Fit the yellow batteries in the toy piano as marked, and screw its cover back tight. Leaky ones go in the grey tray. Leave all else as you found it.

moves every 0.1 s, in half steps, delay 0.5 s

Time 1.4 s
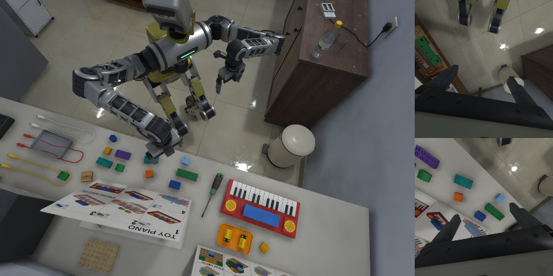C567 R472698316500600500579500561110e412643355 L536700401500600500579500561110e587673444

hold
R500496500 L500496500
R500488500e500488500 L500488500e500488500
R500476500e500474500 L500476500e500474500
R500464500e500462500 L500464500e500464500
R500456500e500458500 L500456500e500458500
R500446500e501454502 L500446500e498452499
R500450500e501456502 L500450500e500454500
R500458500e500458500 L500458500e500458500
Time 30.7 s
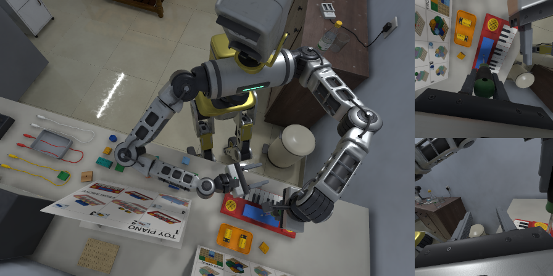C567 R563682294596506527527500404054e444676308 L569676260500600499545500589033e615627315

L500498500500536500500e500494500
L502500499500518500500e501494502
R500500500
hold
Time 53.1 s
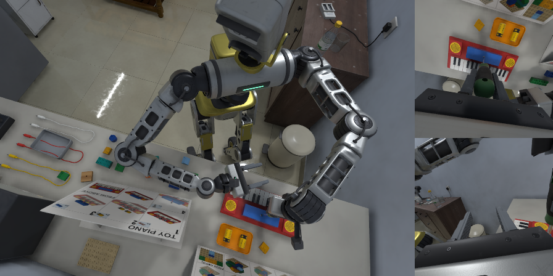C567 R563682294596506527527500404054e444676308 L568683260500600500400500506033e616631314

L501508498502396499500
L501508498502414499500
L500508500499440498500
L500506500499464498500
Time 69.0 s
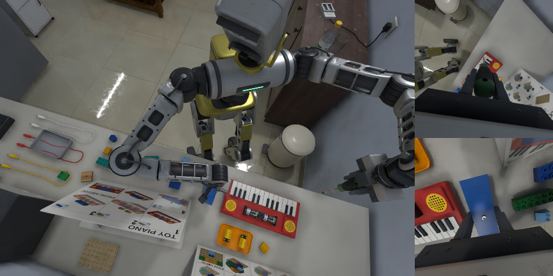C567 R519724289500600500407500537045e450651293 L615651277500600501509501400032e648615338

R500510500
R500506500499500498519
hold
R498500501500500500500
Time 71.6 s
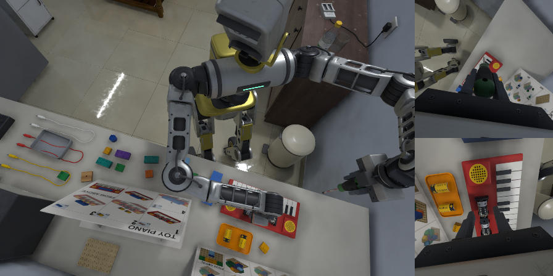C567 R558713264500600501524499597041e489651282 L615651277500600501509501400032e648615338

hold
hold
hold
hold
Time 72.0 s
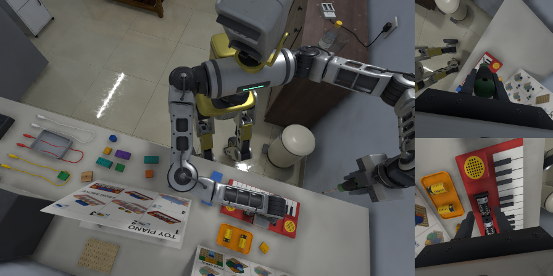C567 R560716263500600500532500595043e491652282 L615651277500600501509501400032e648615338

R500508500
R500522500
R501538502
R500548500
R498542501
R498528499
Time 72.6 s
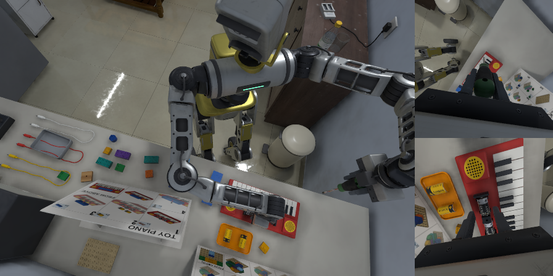C567 R560717263500600500532500595040e491652282 L615651277500600501509501400032e648615338

R498514501
hold
R500500500
R499500498500500500460
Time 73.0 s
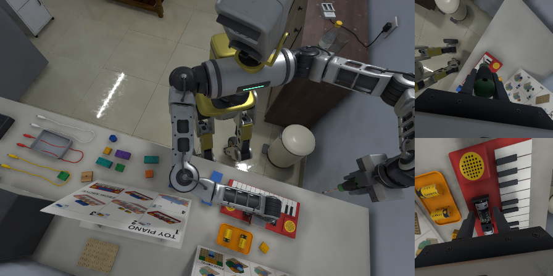C567 R560725263500600500532500595040e492656283 L615651277500600501509501400032e648615338

hold
hold
hold
hold
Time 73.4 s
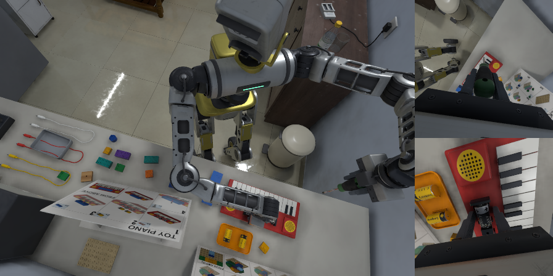C567 R560728263500600500532500595040e492658283 L615651277500600501509501400032e648615338

hold
R501498502513500494500
R501498502524500491500
R501498502528500489500
R500498500521500494500
R499496498498500501500
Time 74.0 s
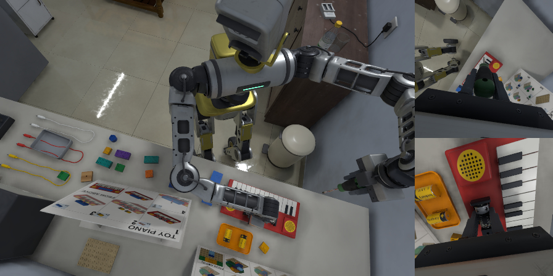C567 R560728263500600500532500595024e492658283 L615651277500600501509501400032e648615338

R499496496475500507500
R499496496460500512500e498474492
R499496496455500516500e506470492
R499494498457500515500
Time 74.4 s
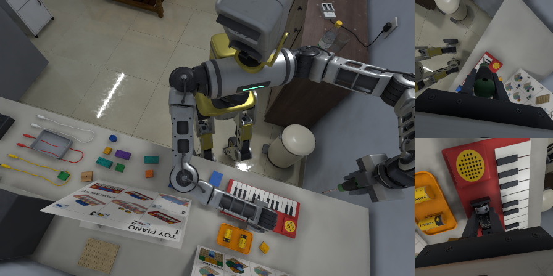C567 R560727263506598518531481593024e492660284 L615651277500600501509501400032e648615338

R500494500468500512500
R501494502496500501500
R502496501526500490500
R502496501545500484500
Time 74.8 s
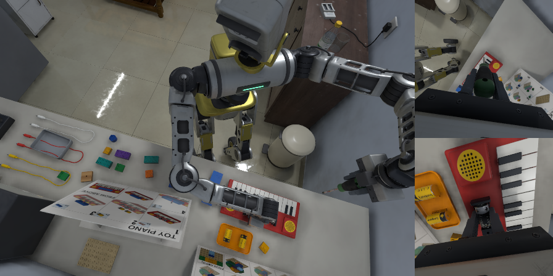C567 R560727262498600492531508595024e492656283 L615651277500600501509501400032e648615338

R501496504551500483500
R501496504547500484500
R501496504538500487500
R500496500508500498500
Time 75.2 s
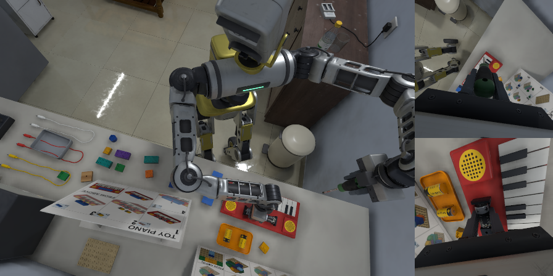C567 R560727262495599484531517593024e494655282 L615650277500600501509501400032e648615338

R499496498474500510500
R499496496455500516500
R499496498451500517500e503468495
R499494498456500513500
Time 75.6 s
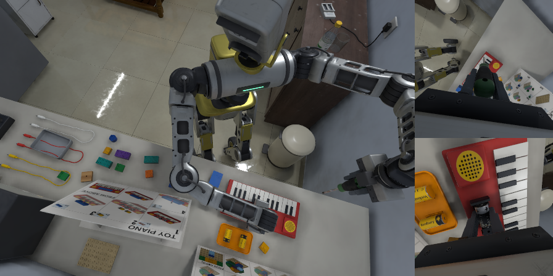C567 R560727263508597522531476592024e492660284 L615651277500600501509501400032e648615338

R500494500469500509500
R501494502494500502500
R501492502517500495500
R501490502527500492500
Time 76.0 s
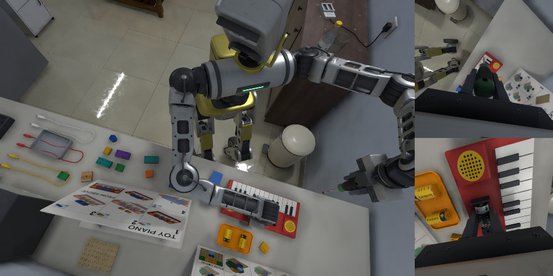C567 R560726262498600495532505595024e492656283 L615651277500600501509501400032e648615338

R501488502525500493500
R499484502515500495500
R498478501
R500472500
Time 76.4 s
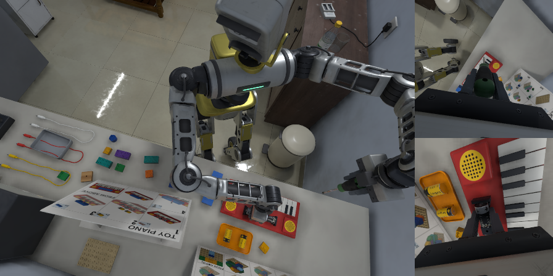C567 R560726263495599485531515594024e493654282 L615651277500600501509501400032e648615338

R500472500
R500480500
R500488500
hold
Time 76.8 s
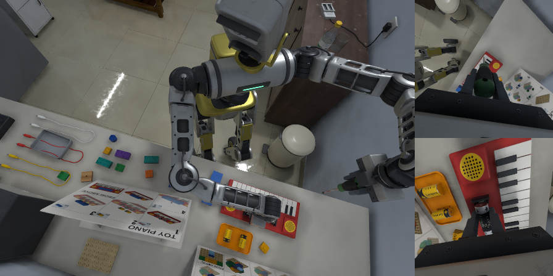C567 R560722263500600500532500595024e491654282 L615651277500600501509501400032e648615338

R500498500
hold
hold
R496484499
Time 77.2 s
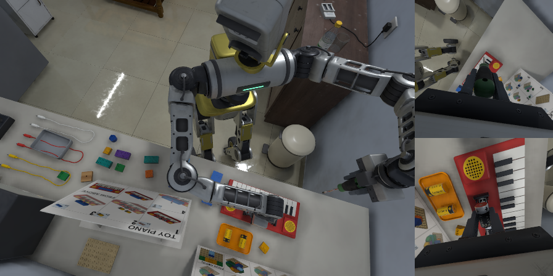C567 R560718263500600500532500595024e491652282 L615651277500600501509501400032e648615338

R486470502500504500500
R457466509501516502500e456476499
R424472519501528504500e425476502
R401480524499534504500
R391488527500538506500
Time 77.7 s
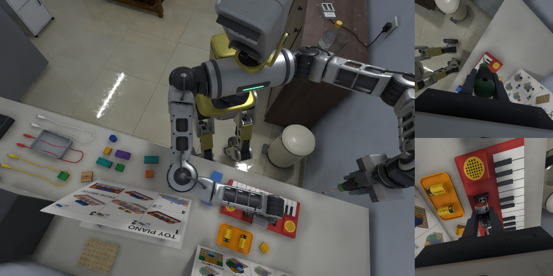C567 R559716263500600500532500595024e491652282 L615651277500600501509501400032e648615338

R390488525500540506500
R390492525500540506500
R392490524498540507500
R391488527498540509500e413486545
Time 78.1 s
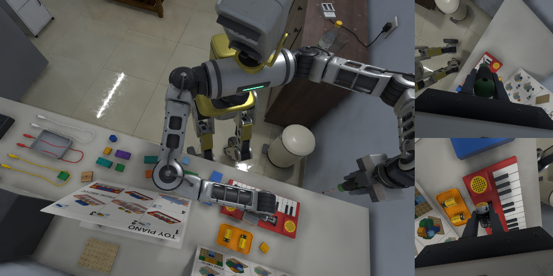C567 R545710266498600500548501588024e476648282 L615651277500600501509501400032e648616338

R391486527498540507500e414482553
R389486525496540507500
R387488526496540507500
R389488525496538507500
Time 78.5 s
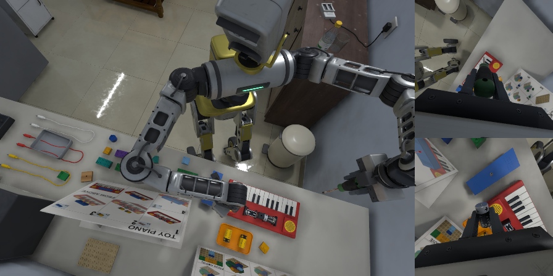C567 R525709270494600500569504572024e461646287 L615651277500600501509501400032e647616338

R390488525495538506500
R392486522495540506500
R389486521496540507500
R389486521494538508500
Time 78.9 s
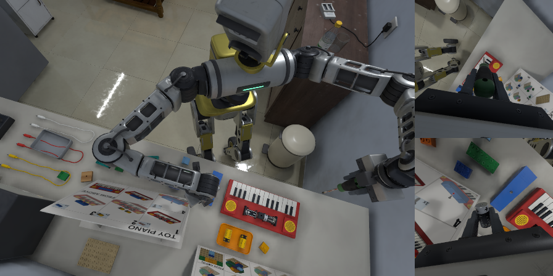C567 R498705277488599499588511545024e437643303 L615651277500600501509501400032e648615338

R388486523493538506500
R389488527493538506500
R389490527492538507500e477500597
R389488525492538507500e484504593
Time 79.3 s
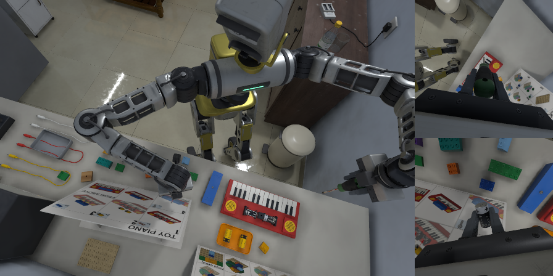C567 R474702281484599500597516517024e423642322 L615651277500600501509501400032e648615338

R388486523492540507500e490504584
R390488523492538507500e497502574
R393496526492538507500e500500569
R394500530490538507500e504500563
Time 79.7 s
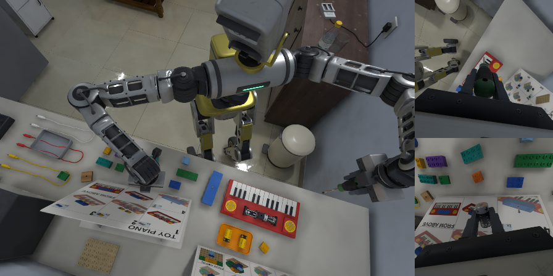C567 R450700287480598499597520488024e416641343 L615651277500600501509501400032e648615338

R396504536489538505500e506500561
R399508541491538505500e508500556
R401514546491538505500e511502551 Le502500499
R403518552491538505500e512504548
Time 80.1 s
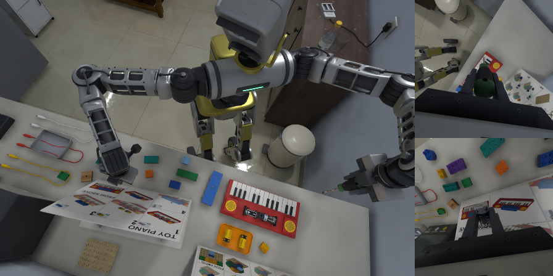C567 R426698292476597500589522460024e415642360 L615651277500600501509501400032e647616338

R402520555491538505500e513506542
R402520555491538505500e510508534
R403520552489538505500e508508527 Le498502501
R403520552489536505500e508512520
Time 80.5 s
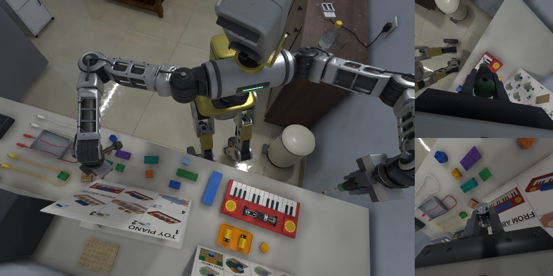C567 R404700301472596500573521435024e417642373 L615651277500600501509501400032e648616338

R403518552489536505500e506512513
R403520552489538505500
R402522550489538505500
R402522550490536507500
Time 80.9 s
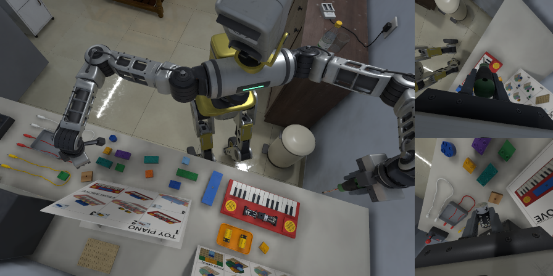C567 R383704312470595502550518416024e419643380 L615651277500600501509501400032e648616338

R402522550490536507500
R404522548489536505500
R409524546489534505500
R418524539490530507500
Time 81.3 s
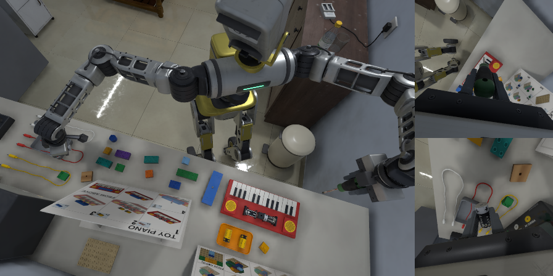C567 R364708322468595503528512405024e420645382 L615651277500600501509501400032e648615338

R440526529493522506500
R463526515495514504500
R483520505
R496512499
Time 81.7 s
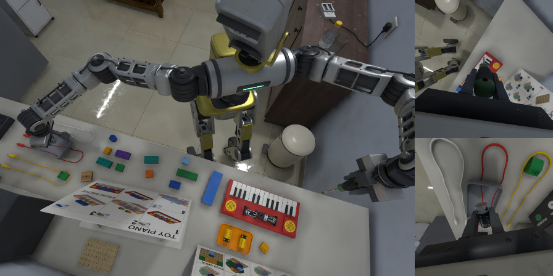C567 R341714335465594505498504400024e418650374 L615651277500600501509501400032e648615338

R499506498
hold
hold
hold
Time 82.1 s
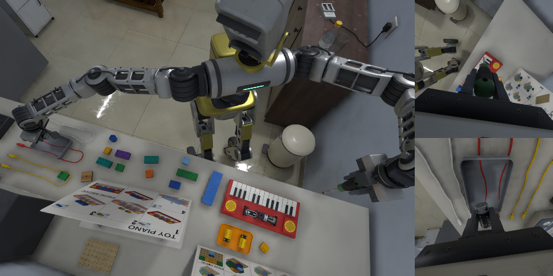C567 R332720340463593505486500401024e417654366 L615651277500600501509501400032e648615338

hold
R500504500
R499508498
R497518497
R496526495
R497536497
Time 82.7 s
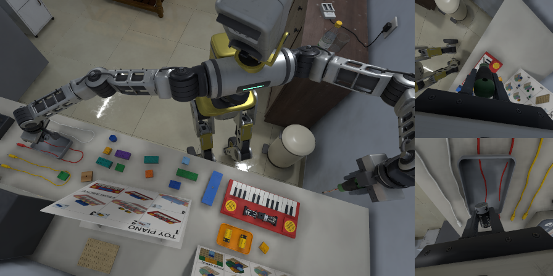C567 R332721339463593505486500401024e417654365 L615651277500600501509501400032e648615338

R499540498
R499532498
R500518500
R498508501
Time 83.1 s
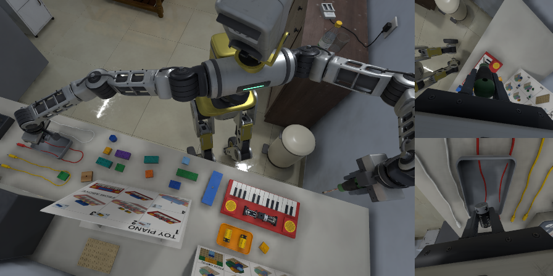C567 R332723339463593505486500401024e417656362 L615651277500600501509501400032e648615338

R498506501500500500515e501510496
R500502500500500500513
hold
R500500500
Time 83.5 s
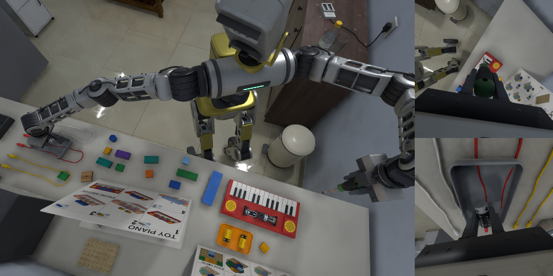C567 R331730339463593505486500401024e417660358 L615651277500600501509501400032e648615338

R500502500
hold
hold
R501482502
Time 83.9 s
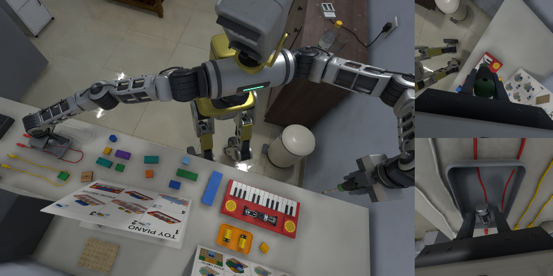C567 R331732339463593505486500401038e418662357 L615651277500600501509501400032e648616338

R502460501
R511438495502498499500
R521428485502492499500
R545436476505484496500
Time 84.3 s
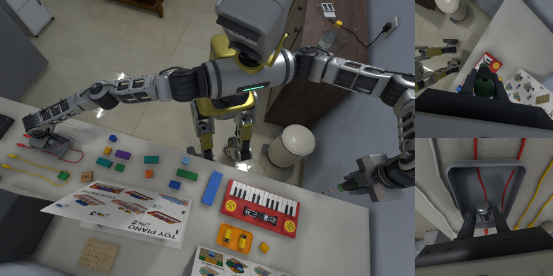C567 R331732339463593505486500401037e418662357 L615651277500600501509501400032e648615338

R569452467507476496500
R585466458509470495500
R592476453511468495500
R596482450511466495500
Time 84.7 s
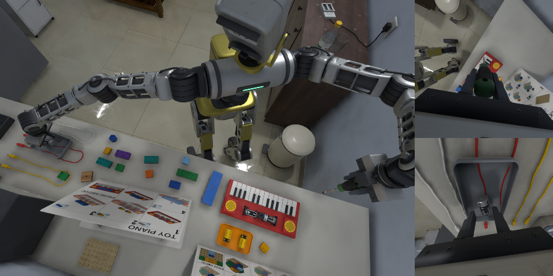C567 R332724338463593505486500401037e417657363 L615651277500600501509501400032e648615338

R598484450510466493500
R598482450510466493500e503492511
R600482449510466493500
R598484450511466495500
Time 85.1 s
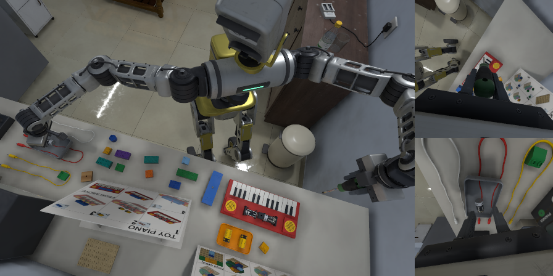C567 R345713332465593504503505400037e418650376 L615651277500600501509501400032e648615338

R598486450511466495500
R600484449508466493500
R600482449508466493504e493498475
R598480452508464493500e491500469
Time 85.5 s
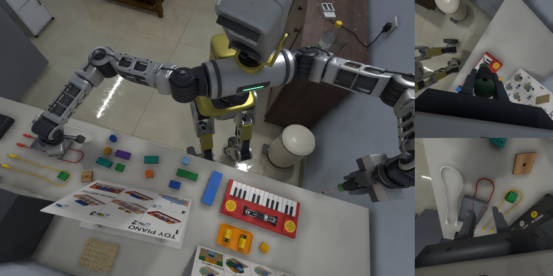C567 R369708320467594503531514406037e420646382 L615651277500600501509501400032e648615338

R596480450508464493500e488496462
R596482450509466495497e488498452
R597482448509466495500e488498439
R598486450507466496500e489496436
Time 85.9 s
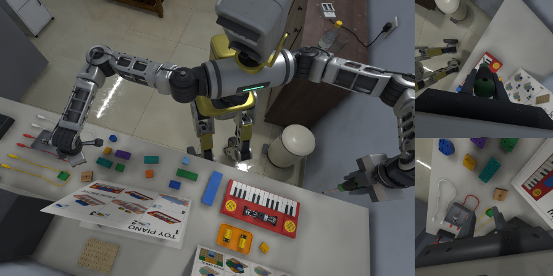C567 R387704310469595502551518416037e419643379 L615651277500600501509501400032e648615338

R599490455507466496500e492496433
R601494461509466495500e495498428
R605500466508466493500e498498425
R606506470508466493500
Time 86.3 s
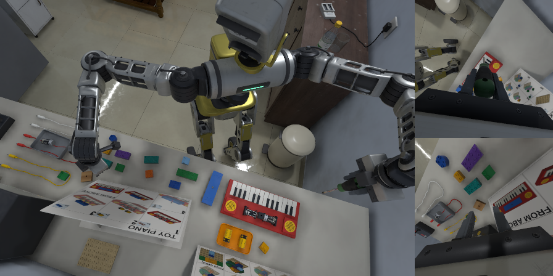C567 R411699298473596501574522436038e416643368 L615651277500600501509501400032e648615338

R606508472507464494500
R607510474507464494500
R605510475507466494500
R606510477508466493500
